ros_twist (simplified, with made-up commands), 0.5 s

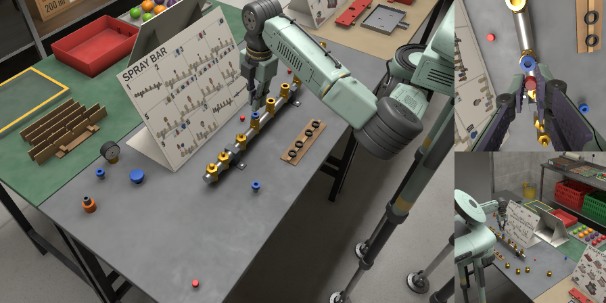R 554 242 154, 0 0 -100, -98 21 0, 13. Base. Camera 177 935 830, 37 -55 -75, -83 -56 0

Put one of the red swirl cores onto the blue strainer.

twist: {linear: {x: 0.006, y: -0.010, z: -0.023}, angular: {x: 0.00, y: 0.00, z: 0.00}}
gripper: {position: 0.010}
cmd_vel: {linear: {x: 0.000, y: 0.000}, angular: {z: 0.000}}
